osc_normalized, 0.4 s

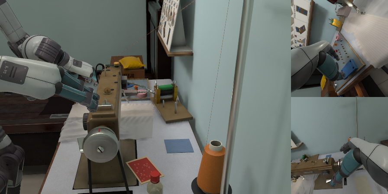R 551 -452 306, 12 70 -71, 98 -18 0, 119, tips 21 -14 152, 30 130 154, 6 130 155. L 436 222 67, 1 55 -84, -100 -3 -3, 34, tips 21 -21 153, 21 -95 155, 9 -55 93. Base. Camera 750 -984 547, -3 91 -41, 100 3 -2

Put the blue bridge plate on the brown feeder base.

[0.000, 0.000, 0.000, 0.000, 0.000, 0.000, -1.00, 0.000, 0.000, 0.000, 0.000, 0.000, 0.000, 0.000, 0.000, 0.000, -0.065, 0.020, -0.037, 0.002, 0.007, 0.031, 0.43, 0.000, 0.000, 0.000, 0.000, 0.000, 0.000, 0.000, 0.000, 0.000, 0.000, 0.000, 0.000]
